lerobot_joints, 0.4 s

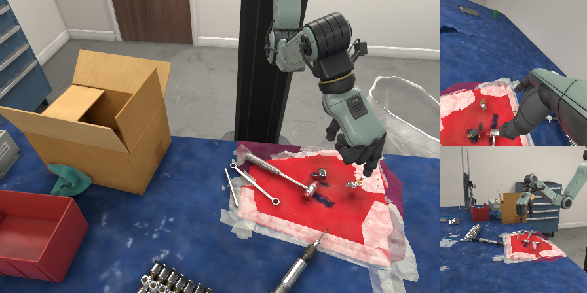R joints -7 28 99 21 -99 -17, 654 167 201, -13 7 -99, 81 59 -7, 63, tips 19 2 149, 19 114 151, 8 53 90, -13 48 80. Torso joints 709. Camera 1124 -67 681, -68 -8 -73, -12 99 0
{"j1.pos": -7.0, "j2.pos": 28.2, "j3.pos": 99.0, "j4.pos": 21.3, "j5.pos": -99.3, "j6.pos": -17.4, "grip.pos": 55, "thumb_x.pos": 19.3, "thumb_y.pos": 1.6, "thumb_z.pos": 148.9, "index_x.pos": 19.4, "index_y.pos": 114.4, "index_z.pos": 151.3, "middle_x.pos": 7.8, "middle_y.pos": 52.8, "middle_z.pos": 89.5, "ring_x.pos": -13.2, "ring_y.pos": 48.4, "ring_z.pos": 79.7, "t1.pos": 709.2}

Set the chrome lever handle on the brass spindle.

{"j1.pos": -4.4, "j2.pos": 28.8, "j3.pos": 92.6, "j4.pos": 30.6, "j5.pos": -101.2, "j6.pos": -29.5, "grip.pos": 49, "thumb_x.pos": 19.4, "thumb_y.pos": 6.2, "thumb_z.pos": 149.1, "index_x.pos": 19.4, "index_y.pos": 108.2, "index_z.pos": 149.9, "middle_x.pos": 7.8, "middle_y.pos": 52.3, "middle_z.pos": 89.8, "ring_x.pos": -13.2, "ring_y.pos": 48.4, "ring_z.pos": 79.5, "t1.pos": 709.2}
